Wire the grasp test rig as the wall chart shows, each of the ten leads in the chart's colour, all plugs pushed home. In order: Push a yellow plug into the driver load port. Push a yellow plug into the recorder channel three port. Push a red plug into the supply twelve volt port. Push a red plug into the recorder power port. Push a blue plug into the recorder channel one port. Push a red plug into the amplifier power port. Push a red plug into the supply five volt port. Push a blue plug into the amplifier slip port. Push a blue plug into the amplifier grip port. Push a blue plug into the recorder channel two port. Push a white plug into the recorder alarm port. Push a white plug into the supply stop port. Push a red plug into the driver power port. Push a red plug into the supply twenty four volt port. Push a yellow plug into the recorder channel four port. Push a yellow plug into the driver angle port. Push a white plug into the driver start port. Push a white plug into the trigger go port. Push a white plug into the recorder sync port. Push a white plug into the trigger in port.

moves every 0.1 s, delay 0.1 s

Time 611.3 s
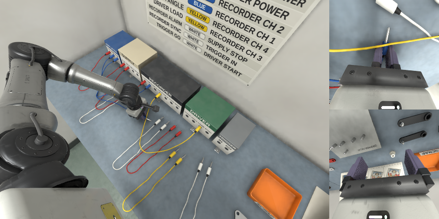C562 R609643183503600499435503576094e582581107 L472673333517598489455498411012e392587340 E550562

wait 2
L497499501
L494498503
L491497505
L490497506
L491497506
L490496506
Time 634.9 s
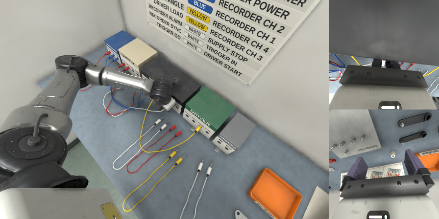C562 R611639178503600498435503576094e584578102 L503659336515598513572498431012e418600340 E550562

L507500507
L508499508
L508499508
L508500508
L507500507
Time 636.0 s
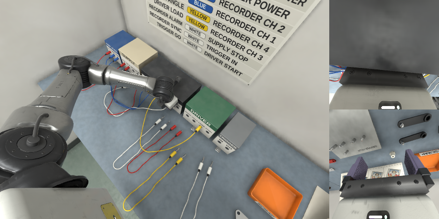C562 R611639178503600499435503576094e584578102 L505659338514598513572499431012e419600340 E550562

L501500501
L501500500
hold
hold
L500500500500500499514
L500500500500500499510
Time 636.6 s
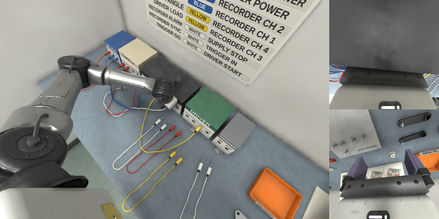C562 R609643183503600499435503576094e582581107 L503662344515598513572498431012e417604345 E550562

hold
hold
hold
L500500500
L500498500
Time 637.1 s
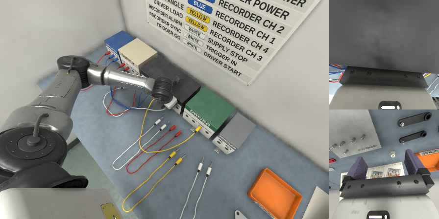C562 R609643183503600499435503576094e582581107 L503662344515598513573498431022e417604345 E550562

L498495499
L496491497
L495488495
L494487494
L493489494
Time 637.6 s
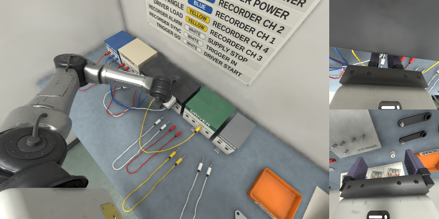C562 R609643183503600499435503576094e582581107 L501657342515598513573498431022e415601345 E550562

L491492491500500500504
L488494487e492492501
L484494484500500501503
L482494483
L479495489500501500500
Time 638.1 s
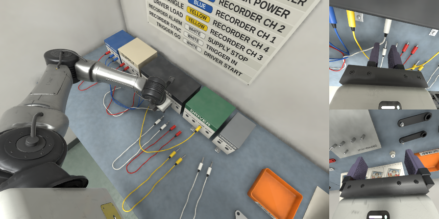C562 R609642183503600499435503576094e582581107 L494653334515598514573499431025e409596345 E550562

L477497500500505499500
L474498512500508499500
L471499522500510500500
L471498527500511500500
L471497529500511499500
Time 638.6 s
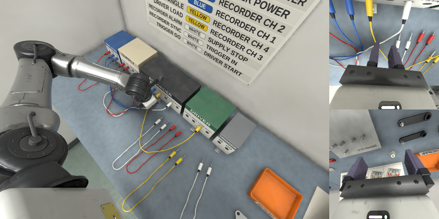C562 R609642183503600499435503576094e582581107 L479651342518598512561498421025e393584341 E550562

L471498529500511499500
L471499528500511499500
L471500528501512499500
L471501529501511499500
L471502529500510499500
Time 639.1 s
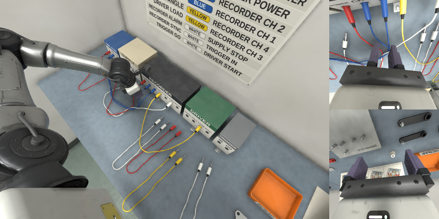C562 R609642183503600499435503576094e582581107 L463651357522597508543498410025e382570335 E550562

L472503529500510500500
L471504528501510500500
L472504528501510499500
L474503527501510499500
L477503524500509500500
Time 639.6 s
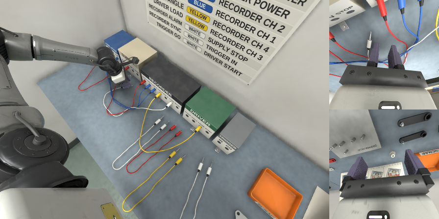C562 R609642183503600499435503576094e582581107 L448653373525597504525498403025e378564332 E550562

L481503519500507500500
L486504513501505500500
L491505508501503500500
L496507504
L499509502
